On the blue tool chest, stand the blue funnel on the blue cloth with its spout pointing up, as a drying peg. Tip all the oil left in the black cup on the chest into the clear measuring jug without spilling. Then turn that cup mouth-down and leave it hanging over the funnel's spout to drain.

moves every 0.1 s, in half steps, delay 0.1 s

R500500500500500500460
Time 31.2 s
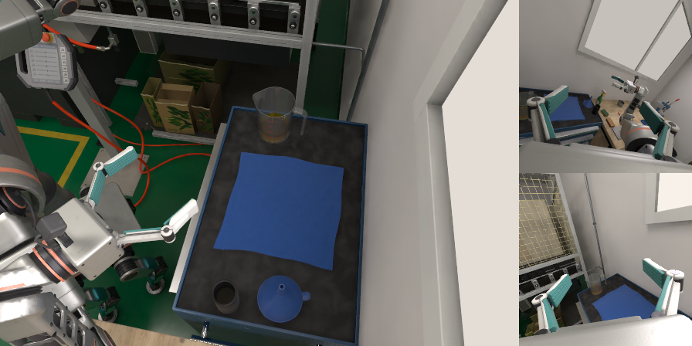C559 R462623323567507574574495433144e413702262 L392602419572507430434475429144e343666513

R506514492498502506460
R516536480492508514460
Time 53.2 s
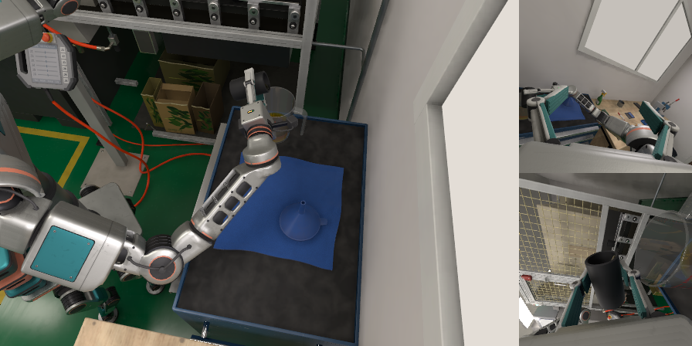C559 R497681433492504600535594499058e442706315 L392602419572507431434475429144e343666513

R508494500501500530500
R508496500501502530500
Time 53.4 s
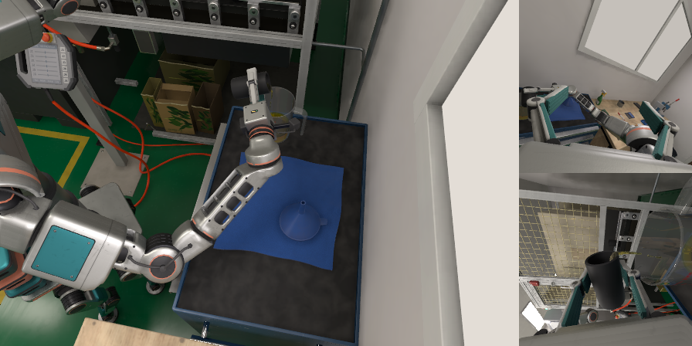C559 R498681433492502600526596500058e442706316 L392602419572507431434475429144e343666513

R508496500499502530500
R508498500499500530500
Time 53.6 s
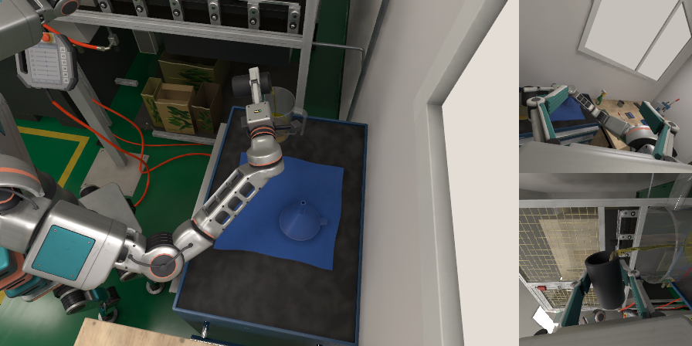C559 R499681433492501600517599500058e442706316 L392602419572507431434475429144e343666513

R508498500501500532500
R510500500501500534500
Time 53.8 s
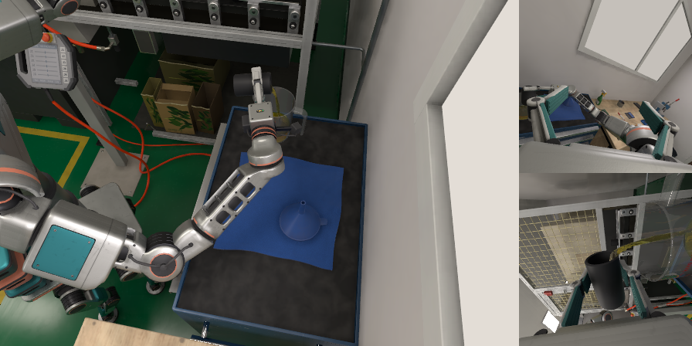C559 R499681433492501600508600500058e442705316 L392602419572507431434475429144e343666513

R510500500501500536500
R512500498501500538500
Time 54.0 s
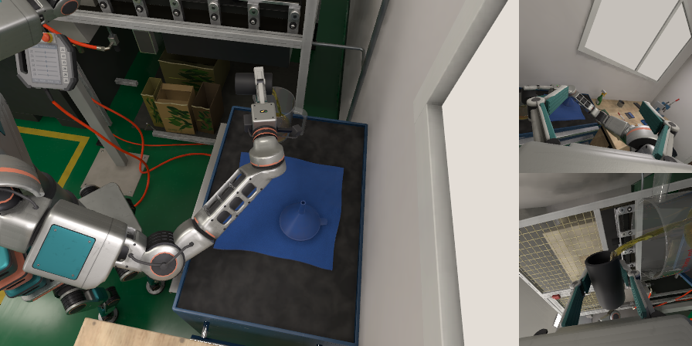C559 R500681433492499600497600500058e442705317 L392602419572507431434475429144e343666513

R512500498501500542500
R514500498501500544500
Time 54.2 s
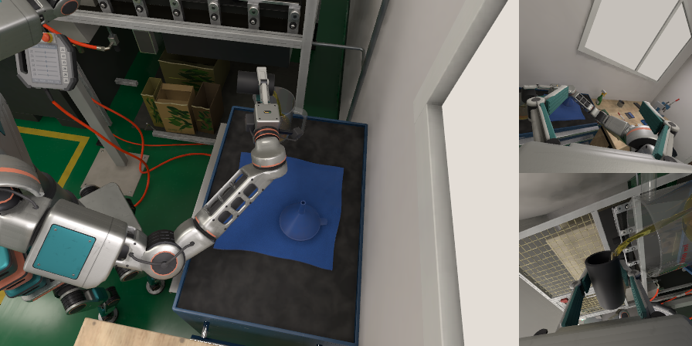C559 R501681433492498600486599501058e443705318 L392602419572507431434475429144e343666513

R514500500501500546500e500504514
R516502500501500546500
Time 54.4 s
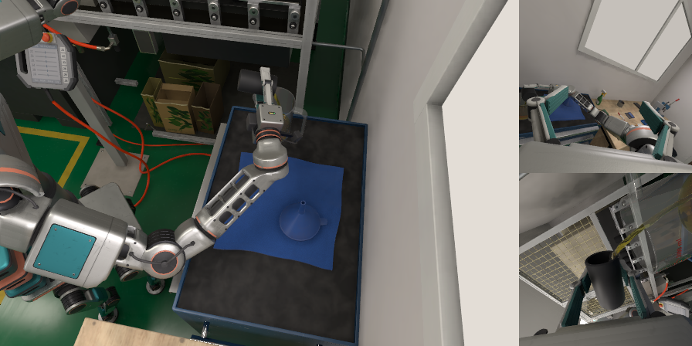C559 R503681433492497600469595501058e443705319 L392602419572507431434475429144e343666513

R516502500501500546500
R516502498501500544500
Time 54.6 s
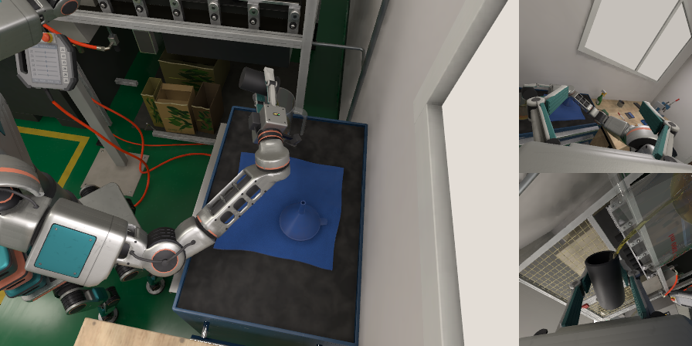C559 R504681433493495600459591501058e443706319 L392602419572507431434475429144e343666513

R516500498501500544500
R516500500501500544500
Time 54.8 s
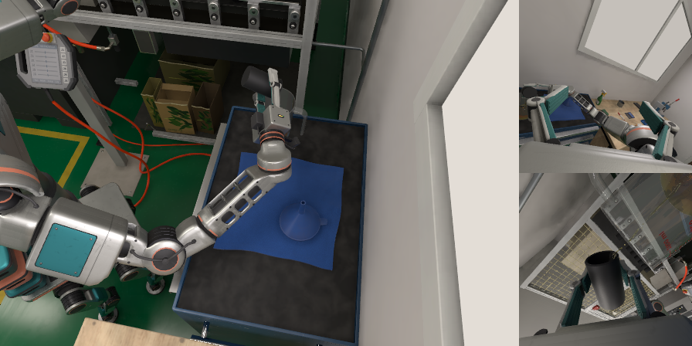C559 R505681432493494600444583501058e443705320 L392602419572507431434475429144e343666513

R516500500501500544500
R516498500501500546500
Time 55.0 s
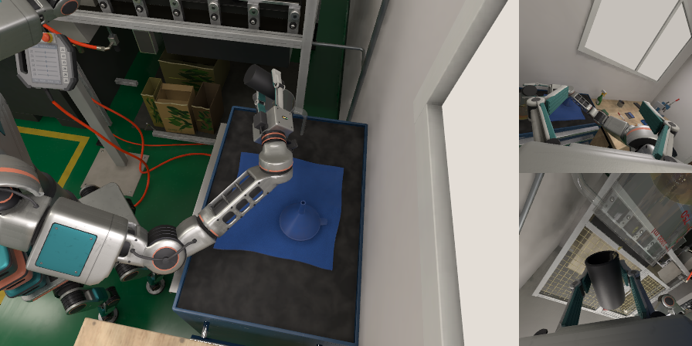C559 R507681432494493600435576502058e443705321 L392602419572507431434475429144e343666513

R516500498501500544500
R514500500501500544500
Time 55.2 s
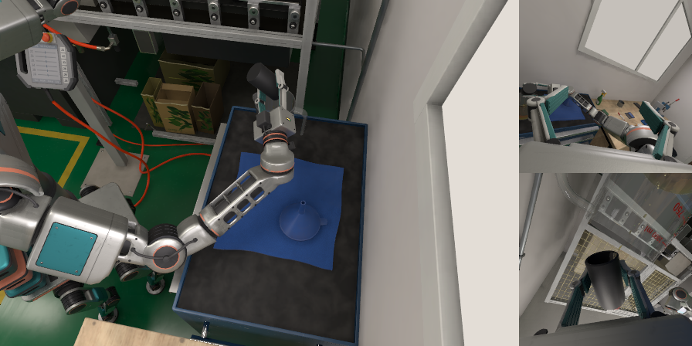C559 R509681432495491600423564502058e443705321 L392602419572507431434475429144e343666513

R510502500501500538500
R508502500501502532500
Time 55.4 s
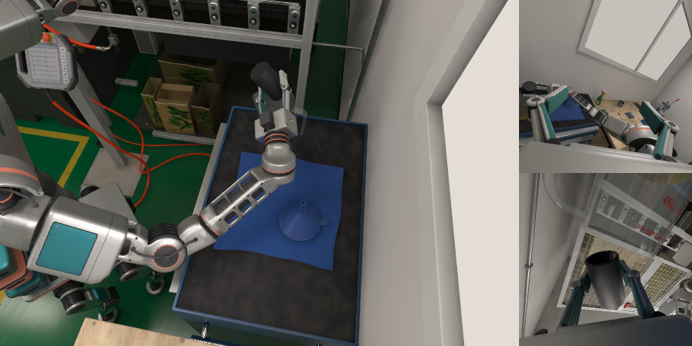C559 R509681432496491600417556502058e443705322 L392602419572507431434475429144e343666513

R506502498500502520500
R502500498500500510500
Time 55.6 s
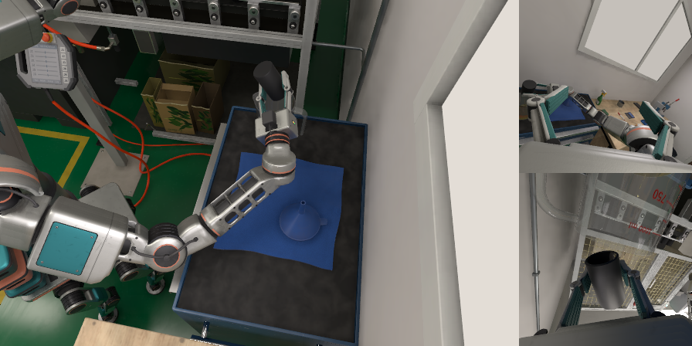C559 R510681433498490599411546502058e443705322 L392602419572507431434475429144e343666513

hold
hold
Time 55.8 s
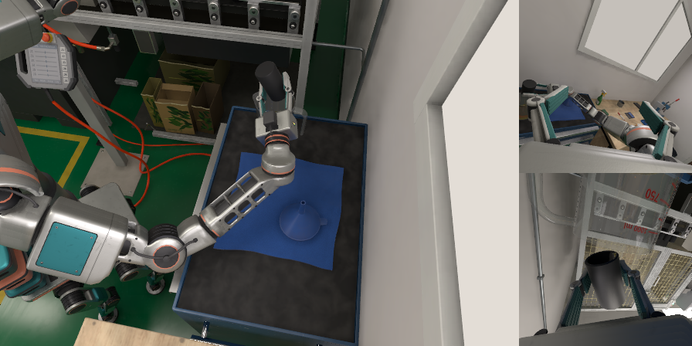C559 R511681432498490600409542502058e443705321 L392602419572507431434475429144e343666513

hold
R500500500
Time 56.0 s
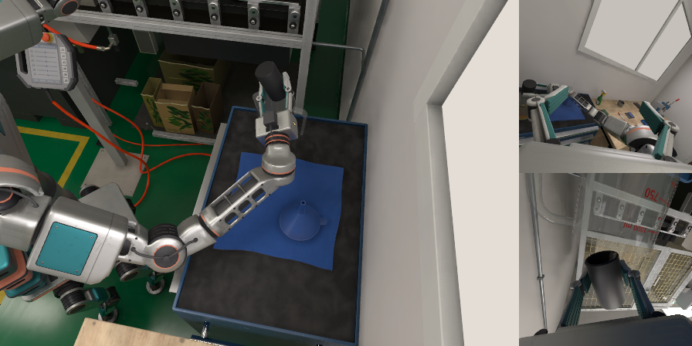C559 R511681432498490599409542502058e443705321 L392602419572507431434475429144e343666513

hold
hold
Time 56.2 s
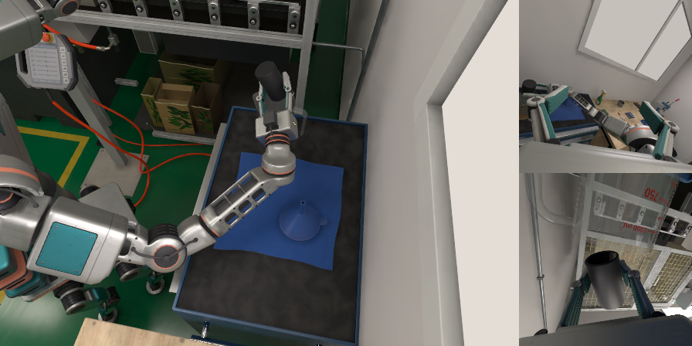C559 R511681432498490599409542502058e443705321 L392602419572507431434475429144e343666513

hold
hold
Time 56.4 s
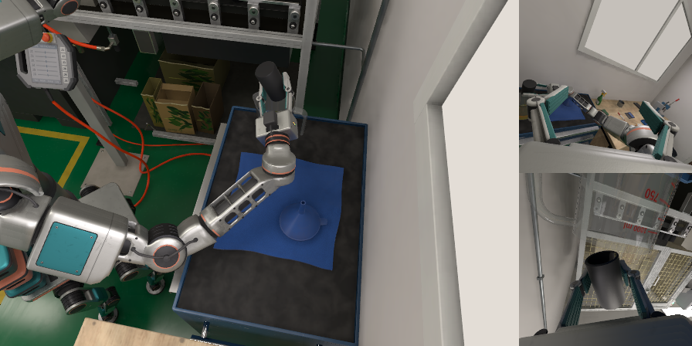C559 R511681432498490599409542502058e443705321 L392602419572507431434475429144e343666513

hold
hold
